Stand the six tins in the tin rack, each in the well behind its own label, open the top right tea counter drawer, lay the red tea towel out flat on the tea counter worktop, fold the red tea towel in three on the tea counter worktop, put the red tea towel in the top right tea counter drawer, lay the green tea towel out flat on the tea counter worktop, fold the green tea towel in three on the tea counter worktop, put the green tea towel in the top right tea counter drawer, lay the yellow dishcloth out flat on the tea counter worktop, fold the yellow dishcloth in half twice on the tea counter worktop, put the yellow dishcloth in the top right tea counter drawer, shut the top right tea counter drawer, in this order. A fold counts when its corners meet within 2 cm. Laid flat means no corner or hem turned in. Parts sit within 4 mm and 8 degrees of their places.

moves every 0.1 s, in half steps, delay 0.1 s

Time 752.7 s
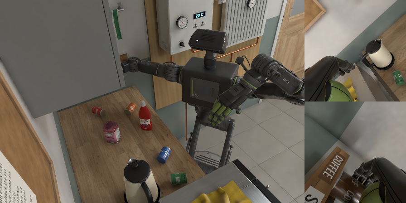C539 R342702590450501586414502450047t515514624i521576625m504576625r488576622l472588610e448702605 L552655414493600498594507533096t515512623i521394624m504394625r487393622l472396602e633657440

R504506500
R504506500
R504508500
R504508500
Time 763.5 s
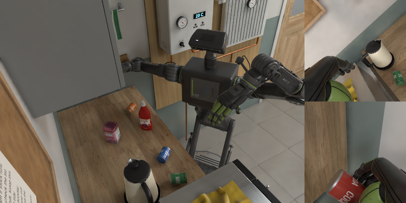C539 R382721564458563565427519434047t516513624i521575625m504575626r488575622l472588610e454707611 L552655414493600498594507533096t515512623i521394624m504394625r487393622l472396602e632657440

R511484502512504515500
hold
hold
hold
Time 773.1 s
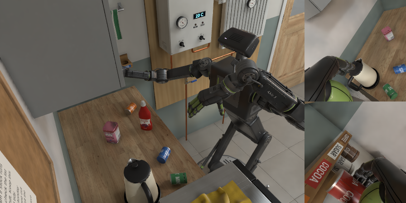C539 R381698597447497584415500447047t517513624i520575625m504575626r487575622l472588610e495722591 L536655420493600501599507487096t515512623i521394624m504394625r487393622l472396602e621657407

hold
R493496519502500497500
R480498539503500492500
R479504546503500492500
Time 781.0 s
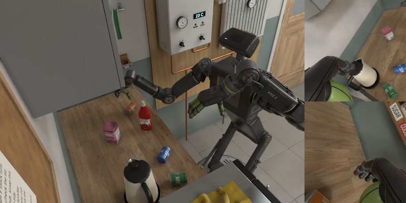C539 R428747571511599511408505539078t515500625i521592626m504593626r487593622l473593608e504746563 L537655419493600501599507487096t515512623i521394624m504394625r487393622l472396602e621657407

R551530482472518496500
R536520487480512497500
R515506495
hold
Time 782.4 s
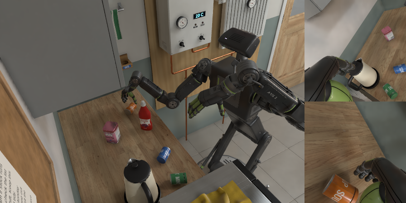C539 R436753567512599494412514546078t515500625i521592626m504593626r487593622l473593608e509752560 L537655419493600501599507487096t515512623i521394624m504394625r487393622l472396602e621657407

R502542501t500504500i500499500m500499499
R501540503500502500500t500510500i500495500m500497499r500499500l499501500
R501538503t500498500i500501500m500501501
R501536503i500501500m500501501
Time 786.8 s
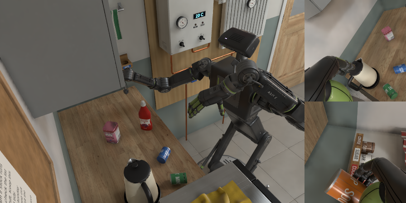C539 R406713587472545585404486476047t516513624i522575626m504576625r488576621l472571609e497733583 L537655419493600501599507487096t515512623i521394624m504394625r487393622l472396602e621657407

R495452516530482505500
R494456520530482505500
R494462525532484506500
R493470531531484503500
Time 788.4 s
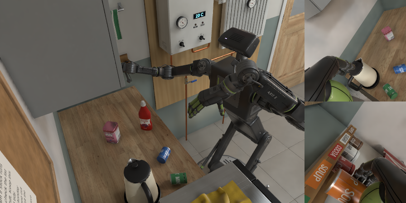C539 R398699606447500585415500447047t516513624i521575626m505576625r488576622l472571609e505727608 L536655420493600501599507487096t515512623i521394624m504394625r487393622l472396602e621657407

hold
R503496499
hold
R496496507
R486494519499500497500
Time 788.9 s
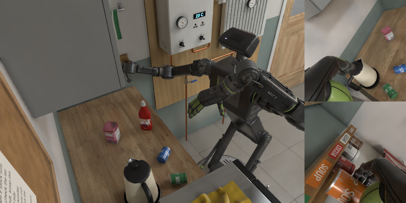C539 R398699606447500585415500447047t516513624i521575626m505576625r488576622l472571609e505726608 L536655419493600501599507487096t515512623i521394624m504394625r487393622l472396602e621657407

R480492528499500494500
R481492531499498494500
R485496528
R489504529499500497500
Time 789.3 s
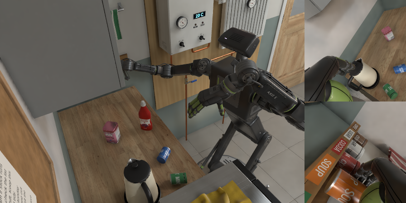C539 R393698613447503585415502447047t516513624i521575626m505576625r488576622l472571609e504723608 L536655420493600501599507487096t515512623i521394624m504394625r487393622l472396602e621657407

R493506522
hold
hold
hold
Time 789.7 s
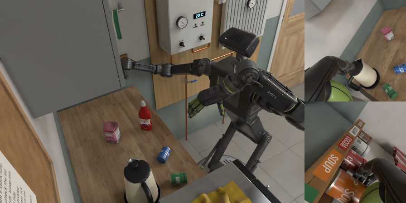C539 R392700615447504585415503447047t516513624i521575626m505576625r488576622l472571609e504723609 L536655419493600501599507487096t515512623i521394624m504394625r487393622l472396602e621657407

hold
hold
R503494499
hold
R504496498
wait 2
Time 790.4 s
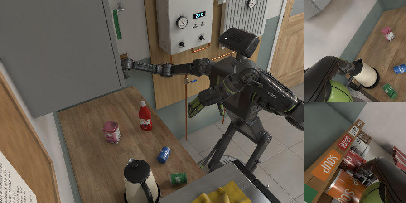C539 R392699615447504585415503447047t516513624i521575626m505576625r488576622l472571609e504723608 L536655419493600501599507487096t515512623i521394624m504394625r487393622l472396602e621657407

hold
R504500500
R504504500
R504506500
R503510499
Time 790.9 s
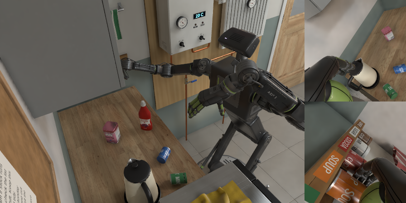C539 R392700615447504585415503447047t516513624i521575626m504575625r488576622l472571609e504723609 L537655419493600501599507487096t515512623i521394624m504394625r487393622l472396602e621657407

R503512499
R501512498t500533492r500496499
R500508500
R503508499
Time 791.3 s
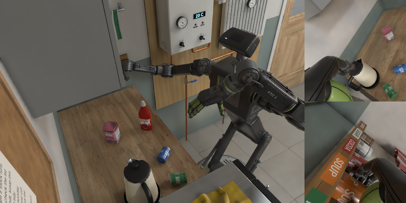C539 R392703616447504585415503447047t515513624i521575625m505575625r488576621l472571609e505724609 L536655420493600501599507487096t515512623i521394624m504394625r487393622l472396602e620657407

R504508498
R504508498
R503506499
R503506499
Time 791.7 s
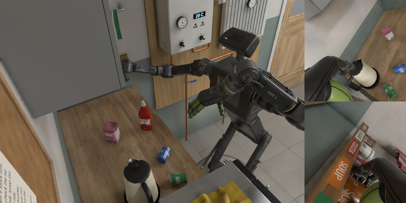C539 R392706615447504585415503447047t515513624i521575625m505575625r488576621l472571609e505725609 L537655420493600501599507487096t515512623i521394624m504394625r487393622l472396602e620657407

R503508499
R503508499
hold
R503496499500500500500
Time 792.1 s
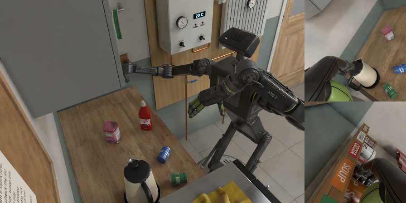C539 R392707615447503585415503447047t515513624i521575625m504575625r488576621l472571609e506726609 L537655419493600501599507487096t515512623i521394624m504394625r487393622l472396602e620657407

R500496500
hold
hold
Rt502534492i499482496
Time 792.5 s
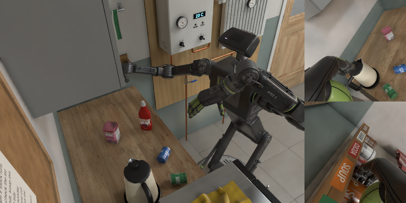C539 R392706615447503585415503447047t515513624i521574625m505575625r488576621l472571609e505726609 L537655420493600501599507487096t515512623i521394624m504394625r487393622l472396602e620657407

hold
Rt501523497i499488498m500494499r500498500
Rt500505500i500497500m500499500r500499500
Rt500499500i500501500m500502500r500502500l500502500
Rt500497500i500504500m500504500r500504500l500504500
Rt500495499i500508500m500508500r500507500l500509500
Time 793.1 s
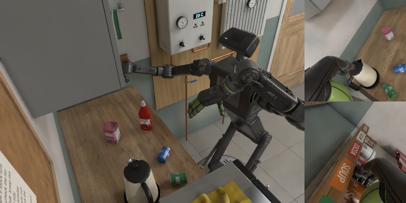C539 R392706615447503585415502447052t515509625i521576626m504576625r488578621l472573609e505726609 L537655419493600501599507487096t515512623i521394624m504394625r487393622l472396602e620657407

Rt500497500i500508500m500510501r500506500l501510500
Rt500500499i500505500m500510500
Rt500503500i500501500m500508500l500505500
R506498494m500507500l499504500
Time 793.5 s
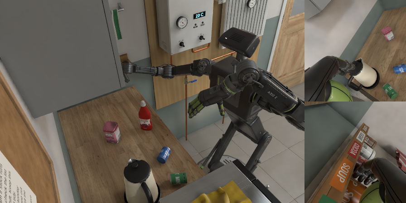C539 R392706615447503585415502447061t515508624i521584626m504584625r487583621l473584609e505726609 L537655419493600501599507487096t515512623i521394624m504394625r487393622l472396602e620657407

R518494476
R528490459l500501500
R535486451t500501500m500498500
R537480445498500499500t500500501i500501500m500497500r500502500l500501500
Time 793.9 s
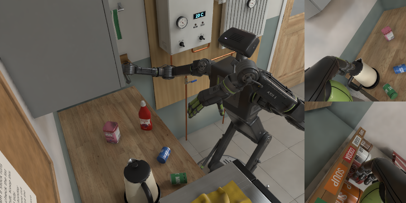C539 R396705608447503585416503447062t515510624i521583626m504588625r487583621l472586609e506728609 L536655419493600501599507487096t515512623i521394624m504394625r487393622l472396602e620657407

R541464431495494492500t500499500m500496500
R543450416494486487500i500502500m500499500r500502500l500501500
R544446410493484484500
R540456421492486486500
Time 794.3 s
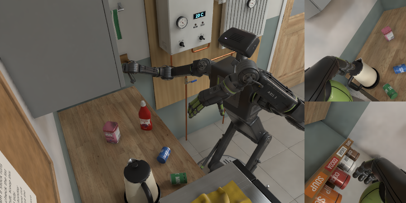C539 R404697591441511580420507440062t515509624i521585626m504586625r487586621l472588609e503726605 L537655419493600501599507487096t515512623i521394624m504394625r487393622l472396602e621657407

R525474457495492492500
R510492487
R502498501498500499500
hold
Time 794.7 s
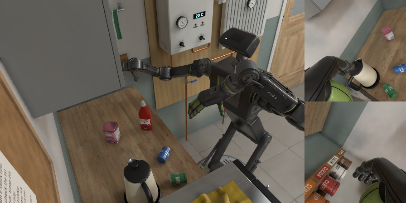C539 R407695585439515577423509437062t515509624i521585626m504586625r487586621l472588609e501725603 L537655419493600501599507487096t515512623i521394624m504394625r487393622l472396602e621657407

hold
hold
R522484462496494495500t500499500i500501500m500501500r500501500l500501500
R539470426493486489500t500498500i500502500m500502500r500502500l500502500
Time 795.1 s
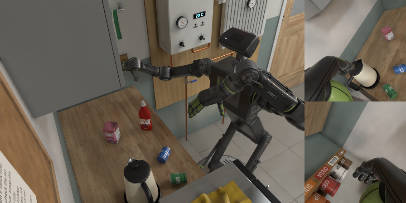C539 R408694582438518576424509436062t515509624i521585626m504586625r487586621l472588609e500725601 L536655420493600501599507487096t515512623i521394624m504394625r487393622l472396602e621657407

R548462412492484486500
R547466414492484483500t500497500i500502500m500502500r500502500l501502499
R545472417491484485500t500498500
R545476420491484485500t500498500i500502500m500502500r500502500
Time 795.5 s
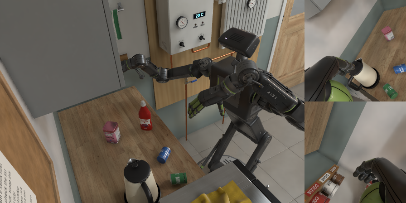C539 R417688563431530567434513426067t515506624i521588626m504588625r487588621l473588609e494721591 L537655419493600501599507487096t515512623i521394624m504394625r487393622l472396602e621657407

R543480423492484483500l499503499
R543482423492484483500t500498500i500502500m500502500r500502500l499505499
R543484423491484485500
R544486426491484485500t500498500i500502500m500502500r500502500l499504499
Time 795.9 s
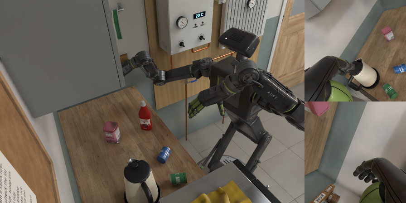C539 R426685546429542556445515418071t515504624i521590626m504590625r487590621l473592608e490717578 L537655419493600501599507487096t515512623i521394624m504394625r487393622l472396602e621657407

R544490426491484485500m500501500
R543492428492484483500t500498500i500502500m500502500r500502500
R543492430492484483500
R543492430491484485500t500498500i500502500m500502500r500502500l500503499
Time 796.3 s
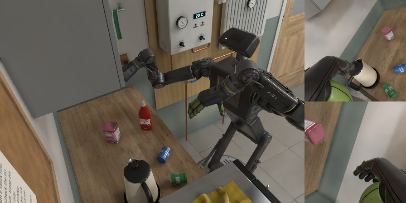C539 R435684529428554544457516411075t515502624i521592626m504592625r487592621l472592608e488714566 L537655419493600501599507487096t515512623i521394624m504394625r487393622l472396602e621657407

R542494432491484485500t500498500
R542496432490486482500l500502499
R545500436492486483500
R549506441491484485500e503492469
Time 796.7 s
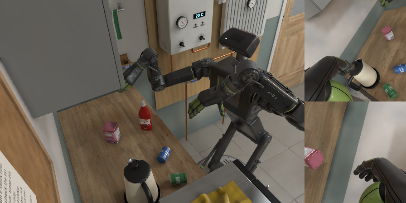C539 R444684514431565533469514406078t515500624i521593626m504593625r487594621l472594607e488711555 L537655419493600501599507487096t515512623i521394624m504394625r487393622l472396602e621657407

R556514445491484485500e500494493
R561524451491486485500e500502504
R567534457491486485500e501510506
R570540459491484485500e503518507
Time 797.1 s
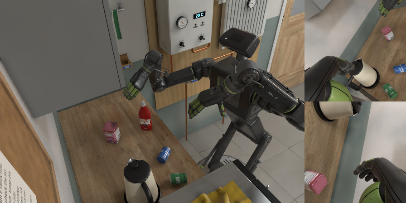C539 R457690502436574521481511402078t515500624i521593626m504593625r487594621l472595607e488711554 L537655419493600501599507487096t515512623i521394624m504394625r487393622l472396602e621657407

R572546460491484485500e501516517
R573550458491486485500e500510523
R571552457492486483500e497506527
R567552457492484483500e497502527
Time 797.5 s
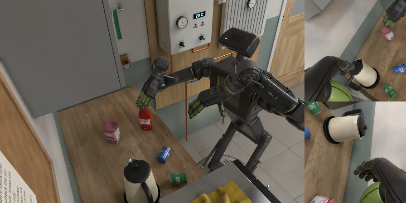C539 R473701492443582509493506400078t515500624i521593626m504593625r487594621l472595607e488714558 L537655419493600502599507487096t515512623i521394624m504394625r487393622l472396602e621657407

R562550454491484485500e500510514
R555548450491486485500e507526493
R550546442495490490500
R546544437
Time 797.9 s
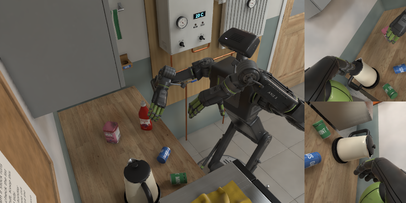C539 R485712480451587500503501400078t515500624i521593626m504593625r487594621l472595607e490717557 L537655419493600501599507487096t515512623i521394624m504394625r487393622l472396602e621657407

R545544436498498499500
R544544438
R544542438
R543542435498500499500
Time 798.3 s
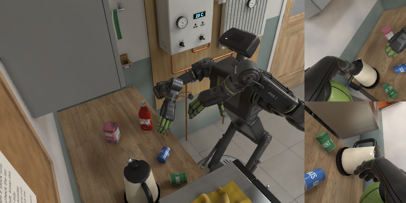C539 R494722465452588499504501400078t515500624i521593626m504593625r487594621l472595607e493722546 L537655419493600501599507487096t515512623i521394624m504394625r487393622l472396602e621657407

R543544435
R541544434498498499500
R541544434e517498458
R540544433e517492458
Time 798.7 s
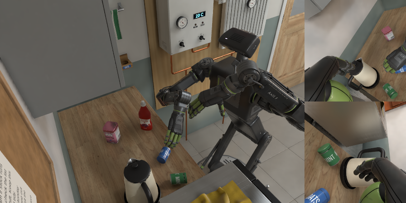C539 R503732450453588499505501400078t515500624i521593626m504593625r487594621l472595607e498725535 L537655419493600501599507487096t515512623i521394624m504394625r487393622l472396602e621657407

R537544433
R540544433
R539546430
R537546429
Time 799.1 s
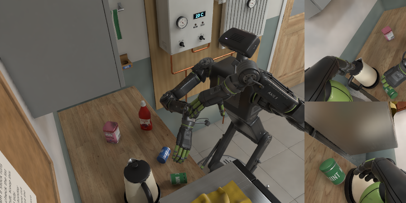C539 R512742435452588499505501400078t515500624i521593626m504593625r487594621l472595607e505726524 L537655419493600501599507487096t515512623i521394624m504394625r487393622l472396602e621657407

R536546428498498499500e530484452
R532542433e518462457
R517524461e510472473
R506506490e504490490
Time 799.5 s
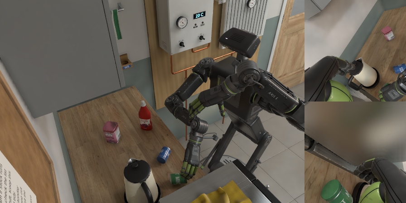C539 R518752421453588498505501400078t515500624i521593626m504593625r487594621l472595607e510722515 L537655419493600502599507487096t515512623i521394624m504394625r487393622l472396602e621657407

hold
hold
hold
hold
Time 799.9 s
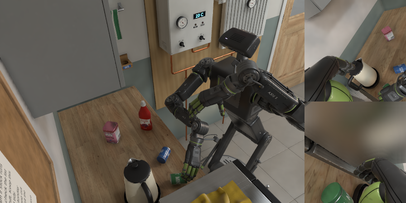C539 R518751421453588498505500400078t515500624i521593626m504593625r487594621l472595607e510721516 L537655419493600501599507487096t515512623i521394624m504394625r487393622l472396602e620656407

R498498503
R497500505
hold
hold
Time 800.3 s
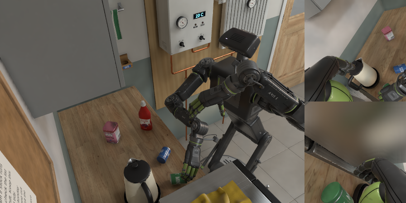C539 R517752422453588498505500400078t515500624i521593626m504593625r487594621l472595607e510721516 L537655419493600502599507487096t515512623i521394624m504394625r487393622l472396602e621656407

hold
hold
R498516503l500499500e496496502
R493534503t500502500i500501500r500499500e491494506
R491544504t500501500i500499500m500499500l501498501e490494508
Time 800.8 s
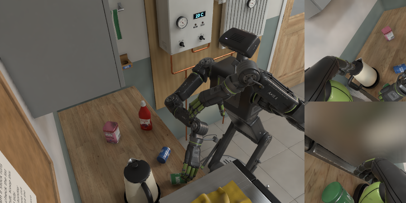C539 R517754422453588498505500400078t515500624i521593626m504593625r487594621l472594607e509721517 L537655419493600501599507487096t515512623i521394624m504394625r487393622l472396602e621657407

R490544505t500501500i500501500l500500501e492494505
R490542505t500506501i500498500m500498500e496504507
R491540504498500499500t500501500m500499500
R495524504t500499500
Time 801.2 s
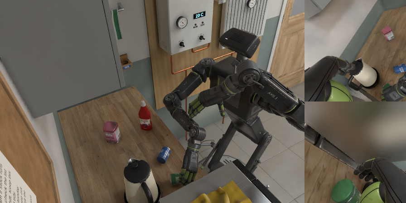C539 R515764422453588498505500400073t515504625i521593626m504592625r487593621l473592608e508722518 L537655419493600501599507487096t515512623i521394624m504394625r487393622l472396602e620657407

R498506503
hold
Rt500504500i500497500m500495500r500495500l500495501
hold
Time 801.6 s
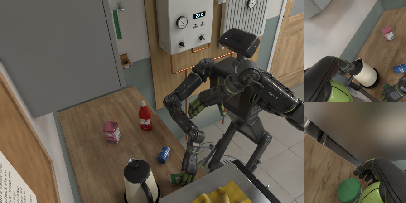C539 R514766422453588497505500400073t515503625i521591626m504591625r487591621l473590609e508722519 L537655419493600501599507487096t515512623i521394624m504394625r487393622l472396602e620657407

Rt500504500i500497500m500495500r500495500l500496500
Rt500504500i500496500m500495500r500495500l499500499
Rt500504500m500495500r500495500l499502499
Rt500504500i500496500m500495500r500495500l499503498
